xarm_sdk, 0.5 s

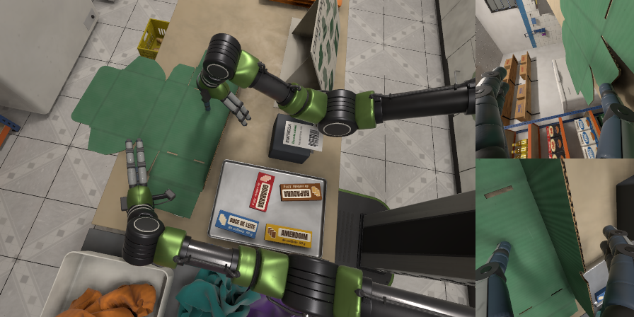R 686 -184 43, -33 9 -94, -90 26 35, 126, tips 0 -74 146, 12 74 147, -12 73 146. L 870 44 96, 47 -88 -10, 20 22 -96, 126, tips 0 75 146, 12 -74 146, -12 -74 147. Base. Camera 590 201 727, 3 -34 -94, -97 -24 5
right.set_servo_cartesian([686.2, -183.9, 43.2, 159.8, -0.1, -105.8])
right.set_gripper_position(850)
right.move_thumb(0.0, -73.6, 145.9)
right.move_index(11.5, 74.0, 146.6)
right.move_middle(-11.5, 73.5, 146.3)
left.set_servo_cartesian([870.3, 44.0, 95.9, -96.2, 15.9, -153.5])
left.set_gripper_position(850)
left.move_thumb(0.0, 74.9, 145.7)
left.move_index(11.5, -73.8, 146.4)
left.move_middle(-11.5, -73.8, 146.5)
base.move(0.0, 0.0, 0.0)

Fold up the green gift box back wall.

right.set_servo_cartesian([681.3, -181.8, 26.6, 154.8, 0.1, -105.0])
right.move_thumb(0.0, -72.2, 146.9)
right.move_index(11.5, 73.9, 146.7)
right.move_middle(-11.5, 73.8, 146.1)
left.set_servo_cartesian([870.4, 25.9, 110.5, -95.0, 15.1, -153.5])
left.set_gripper_position(798)
left.move_thumb(0.0, 68.0, 148.4)
left.move_index(11.5, -73.9, 146.2)
left.move_middle(-11.5, -73.9, 146.4)
